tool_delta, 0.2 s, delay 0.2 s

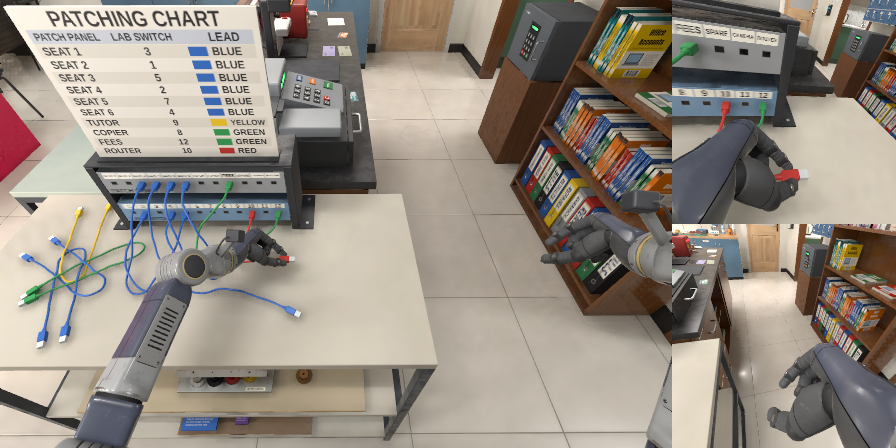R 371 436 346, -45 85 28, 53 0 85, 15, tips 15 25 124, 15 68 125, 6 43 74, -10 40 66, -22 39 59. L -128 607 458, 70 71 8, 13 -1 -99, 3, tips 15 -32 125, 17 -56 126, 7 -45 63, -10 -42 56, -22 -42 51. Base. Head 0 47. Camera 1494, 0 73 68, 100 0 0

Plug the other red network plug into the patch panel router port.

R500500500500500500500t500500500i500499500m500500500r500500500l500500500 L531495455521500475497t503475491i504526488m500500500r500499500l500500500 E499500
